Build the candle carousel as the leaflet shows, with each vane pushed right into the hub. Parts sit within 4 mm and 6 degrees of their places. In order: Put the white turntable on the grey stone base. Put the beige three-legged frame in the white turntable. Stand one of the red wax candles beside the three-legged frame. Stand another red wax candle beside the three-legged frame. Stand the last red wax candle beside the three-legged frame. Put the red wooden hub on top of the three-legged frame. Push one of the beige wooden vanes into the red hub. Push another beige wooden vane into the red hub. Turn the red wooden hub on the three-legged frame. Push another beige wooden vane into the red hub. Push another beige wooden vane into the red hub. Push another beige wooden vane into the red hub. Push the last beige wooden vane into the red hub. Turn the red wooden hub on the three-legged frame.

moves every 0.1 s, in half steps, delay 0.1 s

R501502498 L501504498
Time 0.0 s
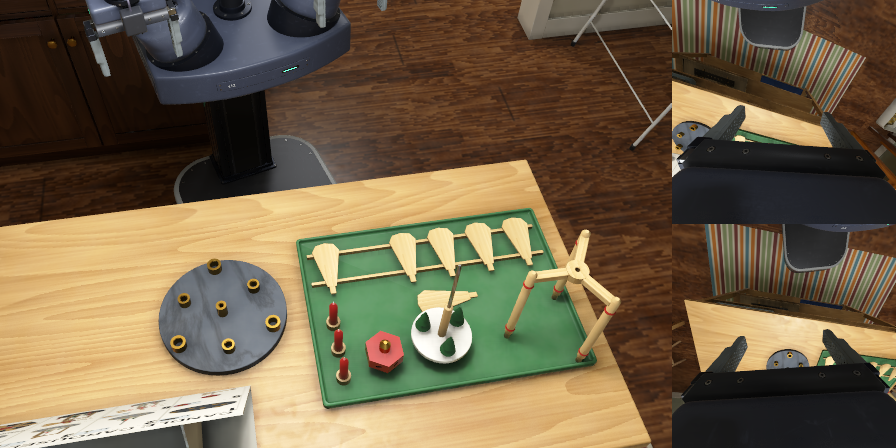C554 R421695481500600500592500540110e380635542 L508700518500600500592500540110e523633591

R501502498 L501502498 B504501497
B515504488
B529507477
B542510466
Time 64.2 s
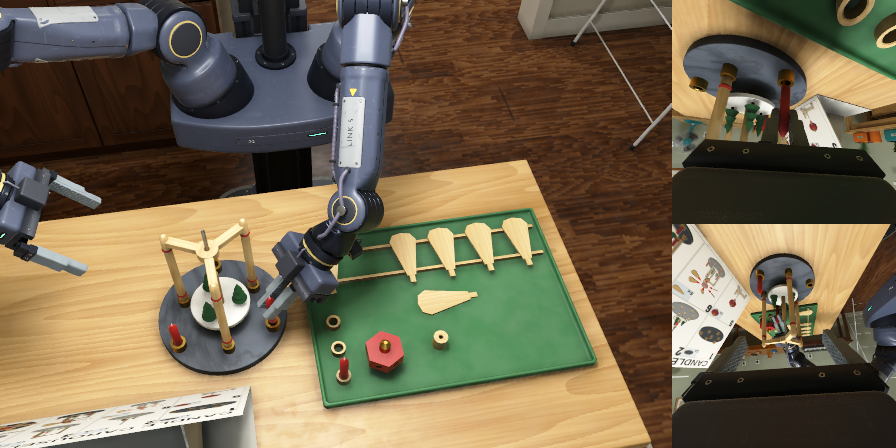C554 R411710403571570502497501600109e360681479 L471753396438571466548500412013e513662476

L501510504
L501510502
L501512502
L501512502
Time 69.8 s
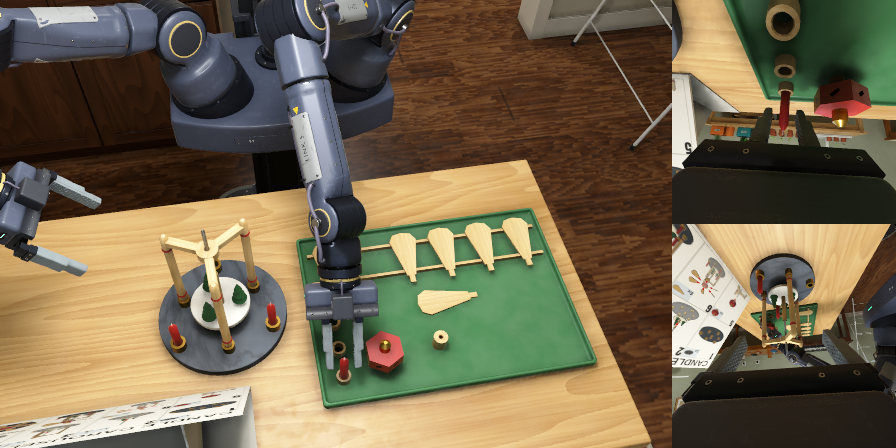C554 R411710403571570502497501600109e360681479 L503759372505571430600500507033e483675478

L503510495
hold
hold
hold
hold
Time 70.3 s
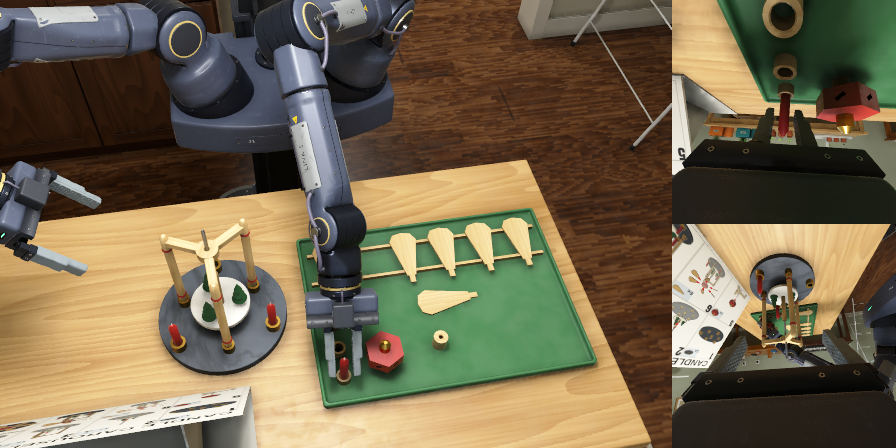C554 R411710403571570502497501600109e360681479 L503760372504571430600500507028e484676477

hold
L502500501498500501472
hold
L503502503
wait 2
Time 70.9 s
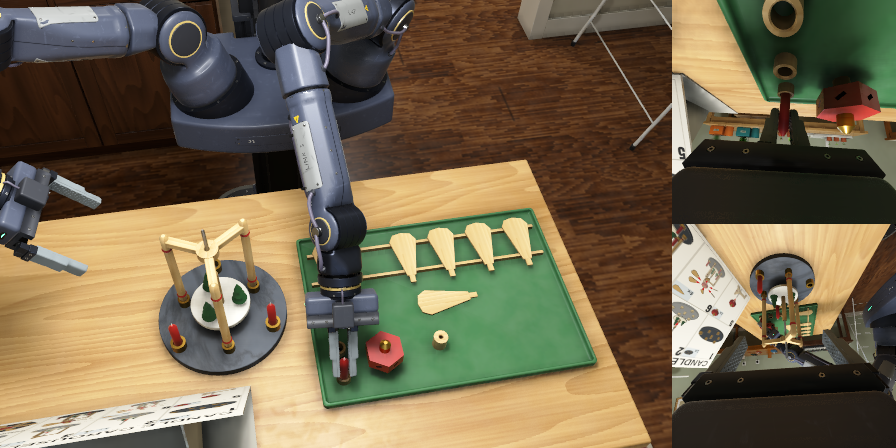C554 R411710403571570502497501600109e360681479 L503760372504570429600501507013e484676477

hold
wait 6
L503492503
L503480503
L500464508500502500500
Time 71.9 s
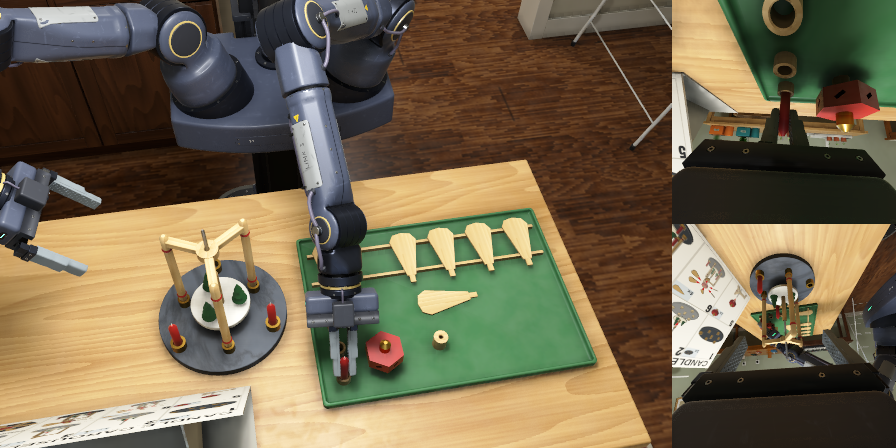C554 R411710403571570502497501600109e360681479 L503758372504570429600501507013e484675477

L500456521500504500500
L498460546500508500500
L496470568500512500500e550414538
L494480574500514500500
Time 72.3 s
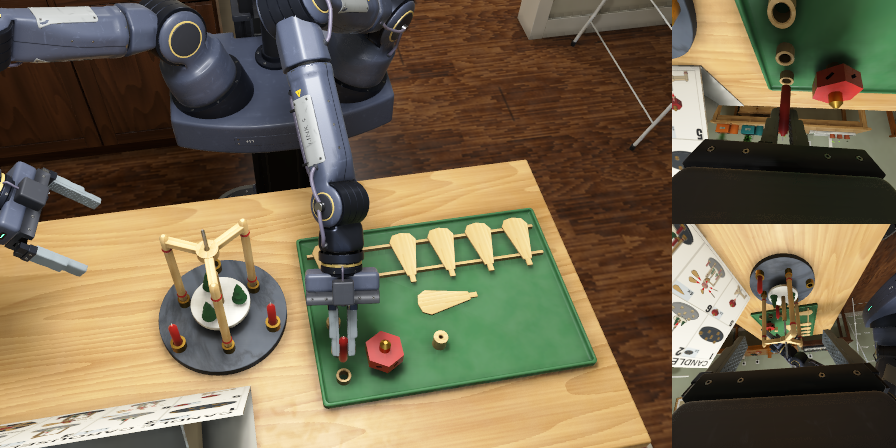C554 R411710403571570502497501600109e360681479 L502749382500570429600500500013e489663484

L496486574500514500500
L494496568502514499500e566448529
L489498557502514499500e481478534
L481500551500514500500
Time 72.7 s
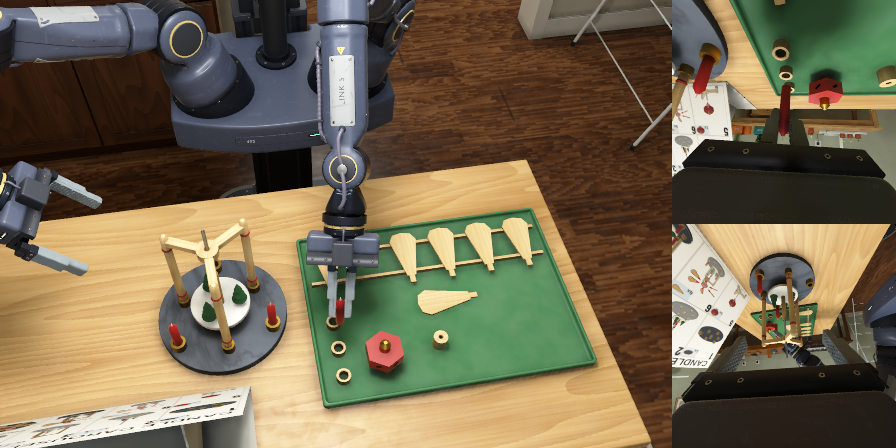C554 R411710403571570502497501600109e361681479 L500747393493571430600500491013e499651491

L480500549498514501500
L479504560500516500500
L473504576500522500500
L467502584500524500500
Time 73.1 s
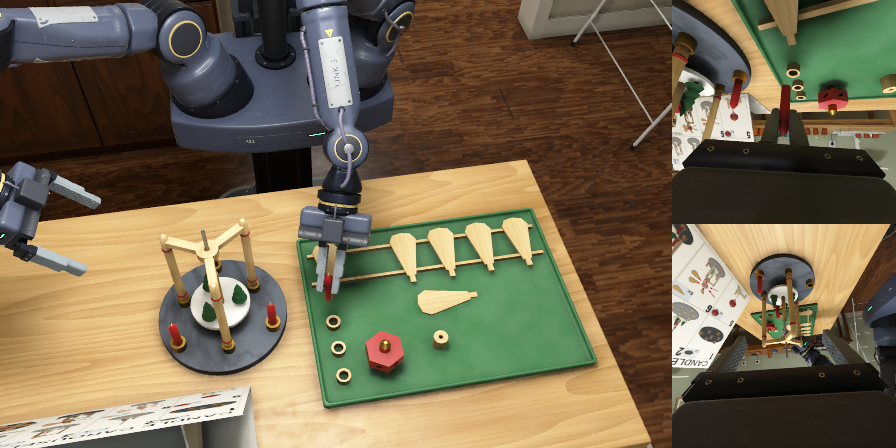C554 R411710403571570502497500600109e360681479 L495746406484571431598500478013e490649499

L464502581500522500500
L457504570500520500500e485484542
L447504563501516502500
L435506551500510500500e470496542
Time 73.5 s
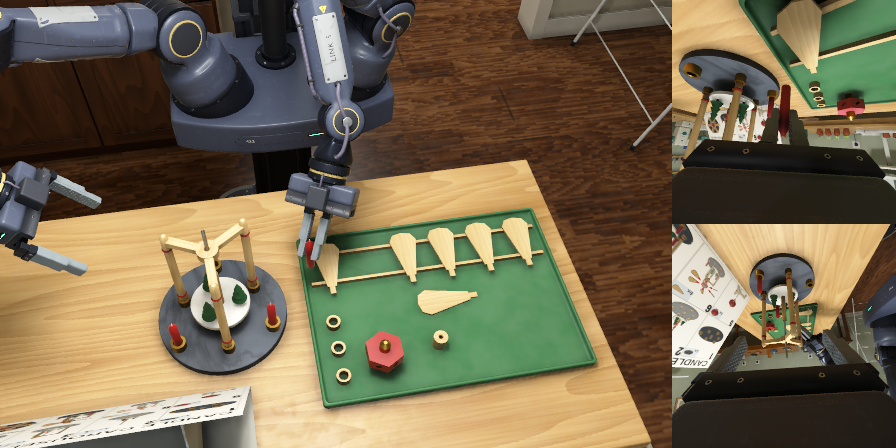C554 R411710403571570502497501600109e361681479 L485746421474570434593500464013e486646508

L426506541500506500500e462502544
L423508536500506500500
L420510535e465506539
L422508519e471508531
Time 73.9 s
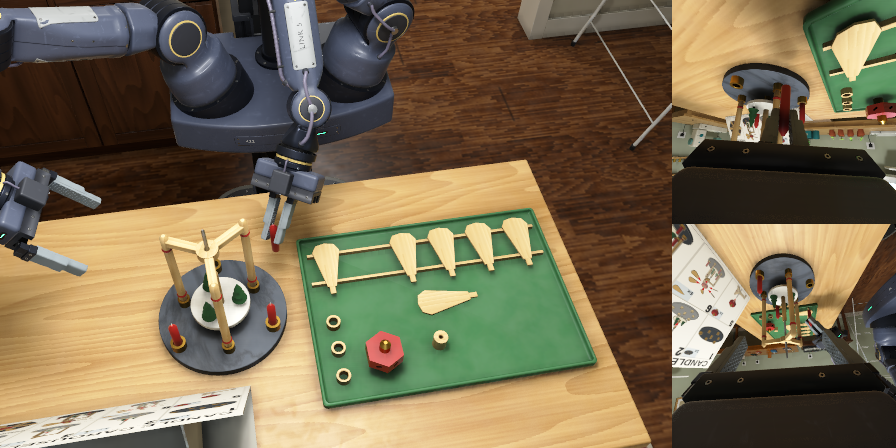C554 R411710403571570502497501600109e361681479 L469748429472570435592500460013e477647517

L420506504e476510519
L423504486501498502500
L427504477501494502500
L442508477500494500500
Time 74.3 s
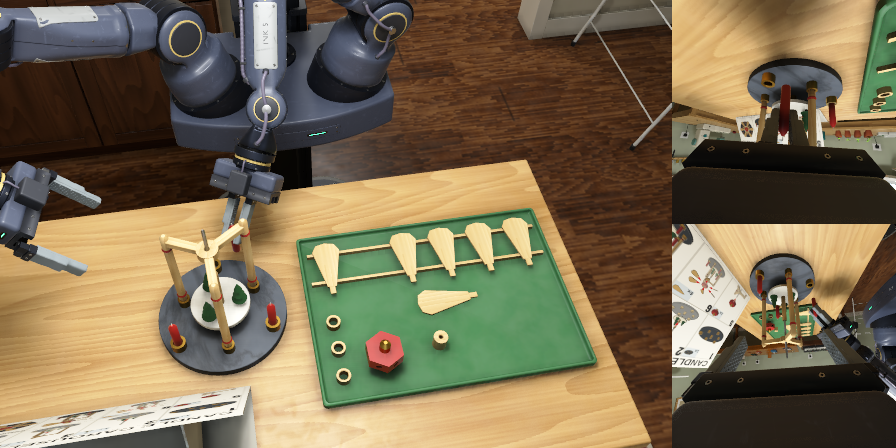C554 R411710403571570502497501600109e361681479 L451749427473571435593501462013e472650518

L458512485
L477516492
L493516498
L501510502
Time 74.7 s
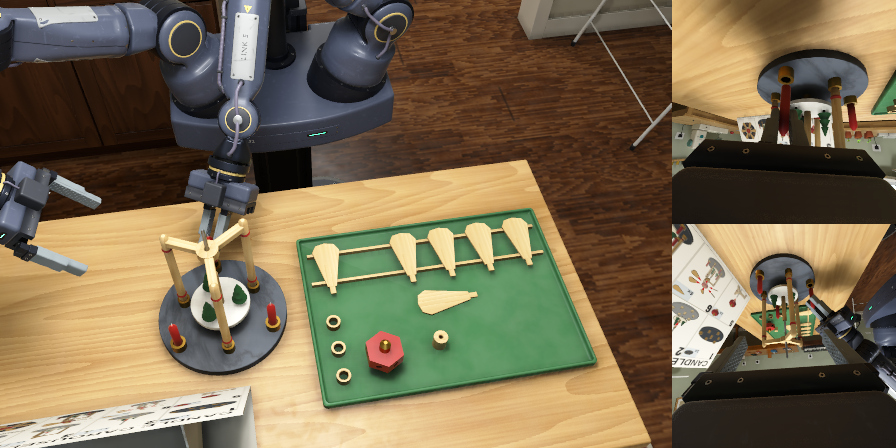C554 R411710403571570502497501600109e361681479 L445752424474571434593500463013e469654515

hold
L503502503
L502502501500498500500
hold
hold
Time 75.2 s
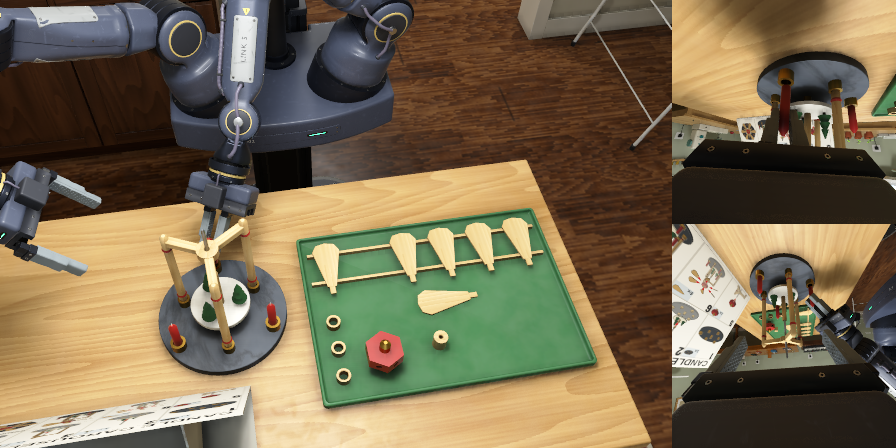C554 R411710403571570502497501600109e361681479 L445752424474571434593500464013e469654516

hold
L501502504
L501504504
L503508503
L503508503
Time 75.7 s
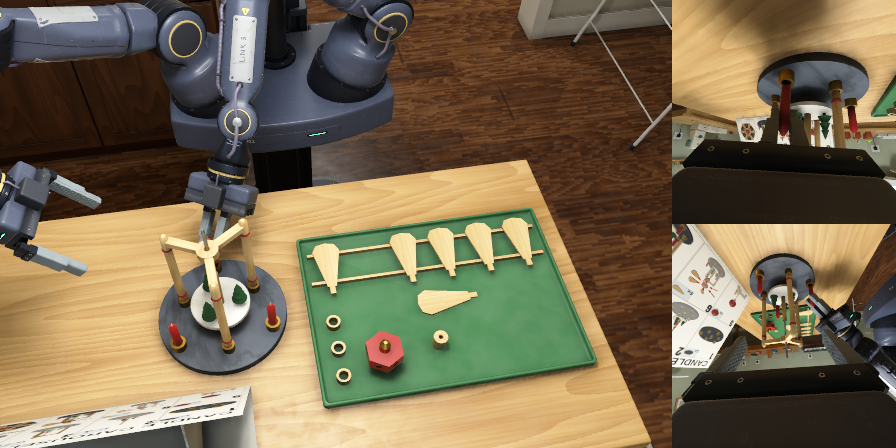C554 R411710403571570502497501600109e361681479 L445752424474571434593500464013e468655516

L501508504
L501510504e490508503
L502512501
L502512501
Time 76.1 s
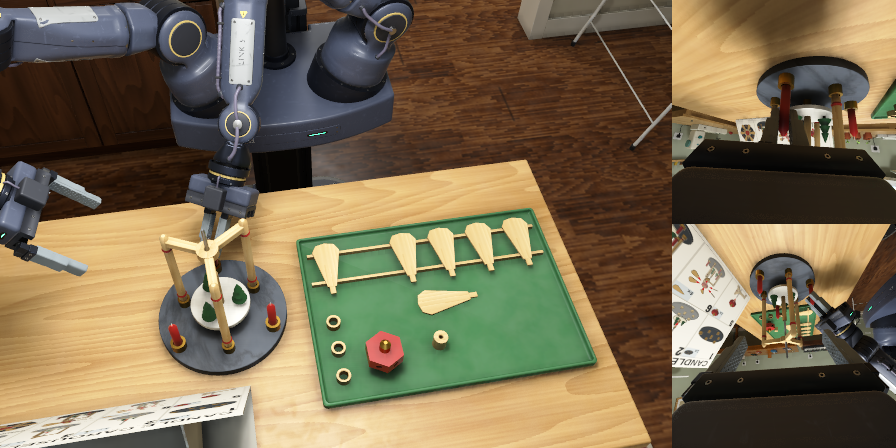C554 R411710403571570502497501600109e361681479 L445754424474570434593500464013e465657517

L503514503
L503512503
L503512503
L503512503
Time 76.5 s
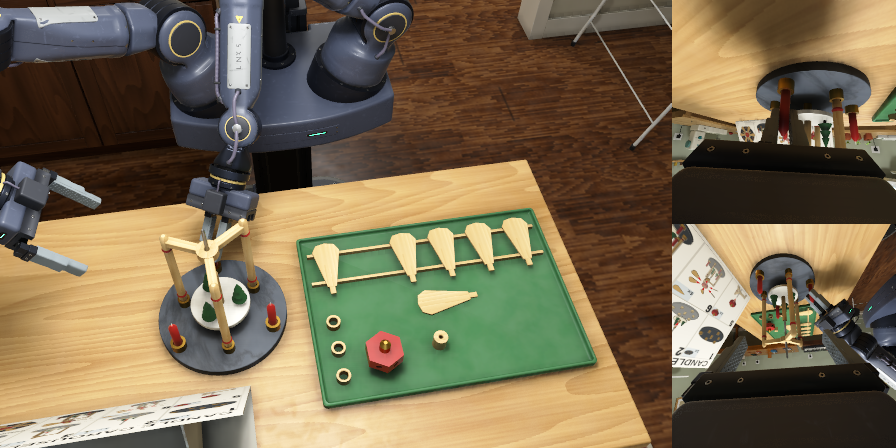C554 R411710403571570502497501600109e361681479 L445756424474570434593501464013e463659517

L504512505
L504512505
L503510503
L503512503
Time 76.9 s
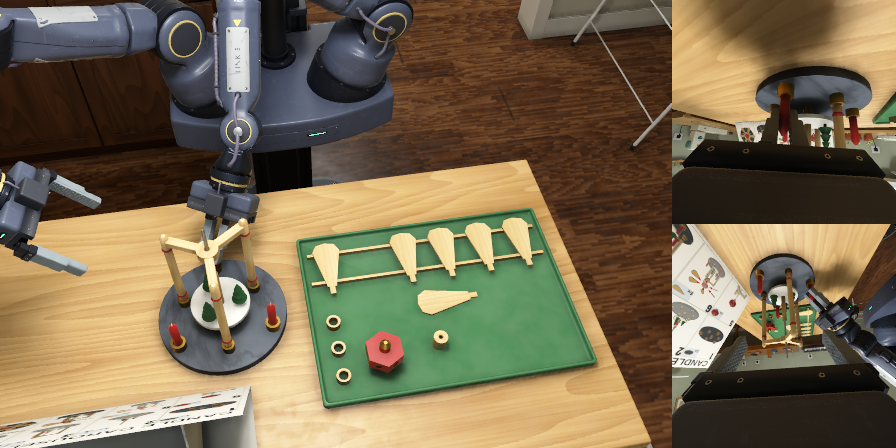C554 R411710403571570502497501600109e361681479 L445758424474570433593500464013e461661517

L503502503500500500500
hold
hold
hold
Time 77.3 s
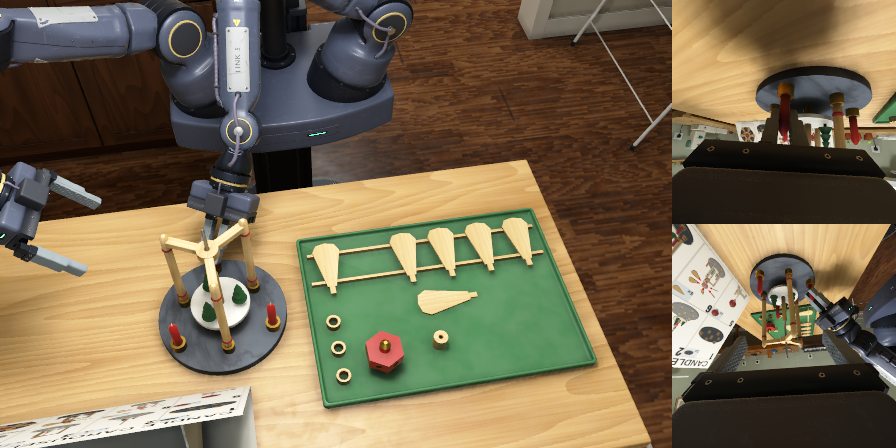C554 R411710403571570502497501600109e361681479 L445758424474570433593500464013e461661517

hold
hold
L503502503502500499517
hold
hold
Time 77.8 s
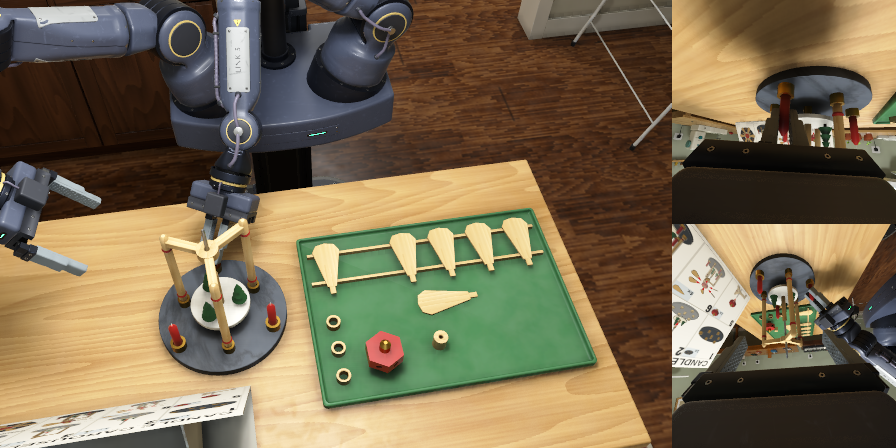C554 R411710403571570502497501600109e361681479 L445758424474570434593501464016e462660517

hold
hold
hold
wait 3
L505492509
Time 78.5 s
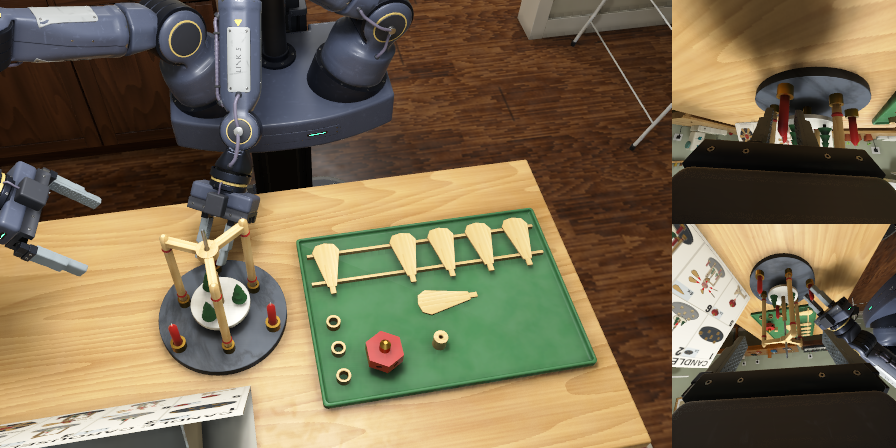C554 R411710403571570502497501600109e361681479 L445758424474571434593501464030e462660516

L507482519
L512472530
L522466533500498500504
L543470528500494500500
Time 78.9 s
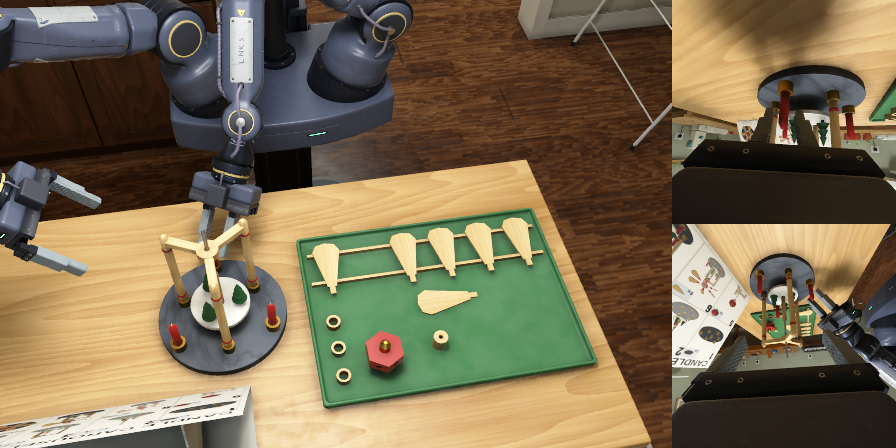C554 R411710403571570502497501600109e361681479 L447753428474570434593501464030e466654522

L565478517500490500508
L579486507500488500500
L585488501500486500511e521482502
L591490498499484498500
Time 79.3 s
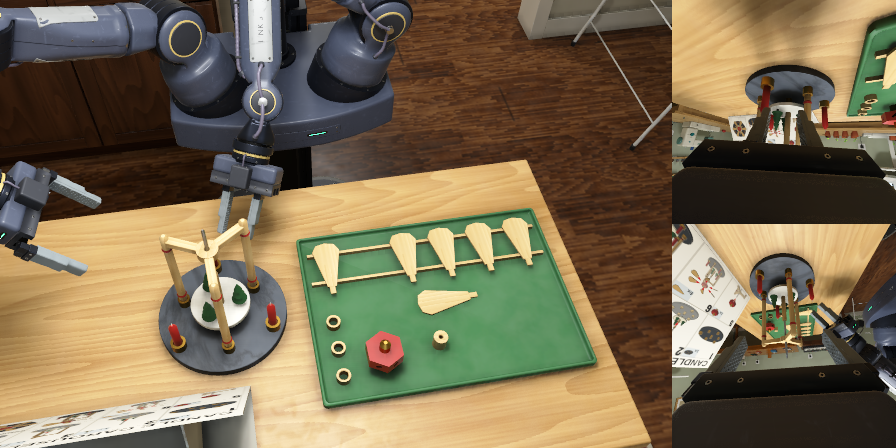C554 R411710403571570502497501600109e361681479 L461748431479570432596501471043e471649524

L587490499499484498505
L587490499500484500500
L588492496500482500506
L584494487500482500500
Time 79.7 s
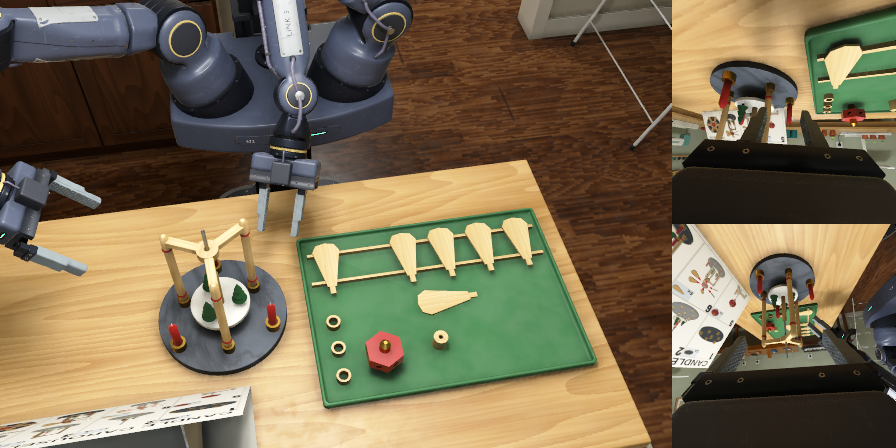C554 R411710403571570502497501600109e361681479 L482745430489571430599500484054e476646522

L578498476500482500507e525494470
L574500461500482500500
L569502450499482498507
L566504444499482498500
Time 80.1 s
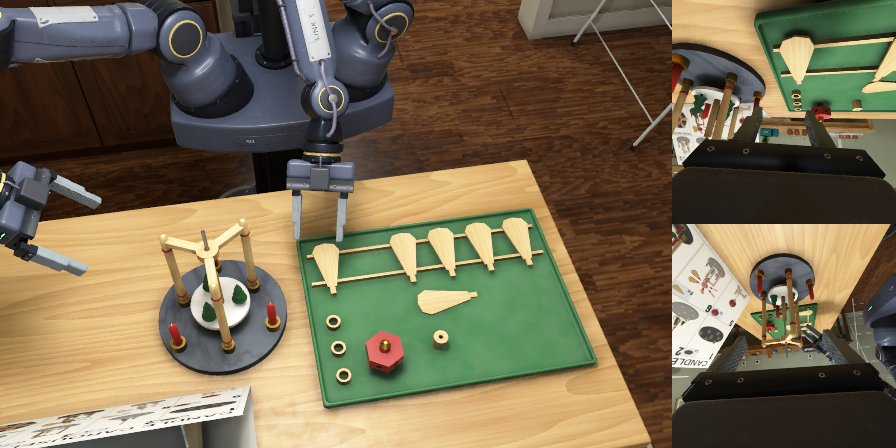C554 R411710403571570502497501600109e361681479 L497745423497571429600500496066e481646513

L564506445500482500506
L566506444498482501500
L561506444498482501500
L547514439500486500500
